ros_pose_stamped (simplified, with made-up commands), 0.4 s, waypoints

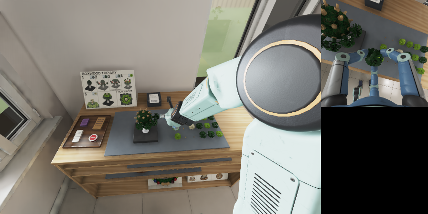R 489 -38 999, 62 -10 -78, -39 -90 -19, 32, tips 0 -24 146, 20 12 146, -23 13 146. Base. Head -20 42. Camera 52 181 1526, 70 -25 -67, -34 -94 0
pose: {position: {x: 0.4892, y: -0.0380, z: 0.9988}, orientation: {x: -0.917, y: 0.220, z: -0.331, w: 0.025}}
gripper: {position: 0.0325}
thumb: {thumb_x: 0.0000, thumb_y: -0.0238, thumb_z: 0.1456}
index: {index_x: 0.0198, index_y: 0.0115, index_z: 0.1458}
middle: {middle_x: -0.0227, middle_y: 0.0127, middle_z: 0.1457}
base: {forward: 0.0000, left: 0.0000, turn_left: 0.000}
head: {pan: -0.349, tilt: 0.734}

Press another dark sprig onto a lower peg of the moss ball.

pose: {position: {x: 0.5167, y: 0.0822, z: 1.0305}, orientation: {x: -0.846, y: 0.150, z: -0.503, w: -0.094}}
gripper: {position: 0.0178}
thumb: {thumb_x: 0.0000, thumb_y: -0.0058, thumb_z: 0.1372}
index: {index_x: -0.0034, index_y: -0.0022, index_z: 0.1324}
middle: {middle_x: 0.0007, middle_y: 0.0000, middle_z: 0.1333}
base: {forward: -0.0001, left: -0.0001, turn_left: 0.000}
head: {pan: -0.346, tilt: 0.735}
